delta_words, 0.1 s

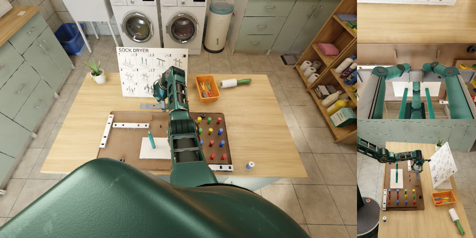R -73 681 541, 0 100 0, 86 0 -52, 36, tips 0 -25 151, 21 12 151, -26 15 153. Base. Head 43 57. Camera 1683, 0 84 55, 100 0 0

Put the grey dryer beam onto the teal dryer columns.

R right 1 up 28 near 31 tipaway 0 close 15t500504499i495497498m510494496 B500500500 E499500
